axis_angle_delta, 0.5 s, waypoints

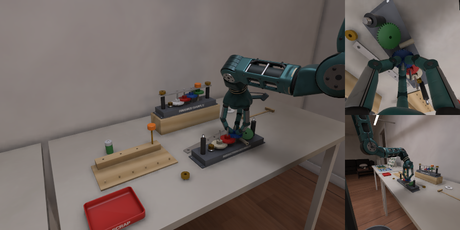R 406 33 877, 0 0 -100, -56 83 0, 11, tips 0 -12 153, 12 7 152, -13 7 153. Base. Camera -151 546 1257, 83 -39 -40, -44 -90 -3

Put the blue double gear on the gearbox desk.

position: 0.0 0.0 0.7; gripper: 0.0; thumb: 0.0 1.2 -0.6; index: -1.2 -0.8 -0.7; middle: 1.7 -1.0 -1.0
base: 0.0 0.0 0.0
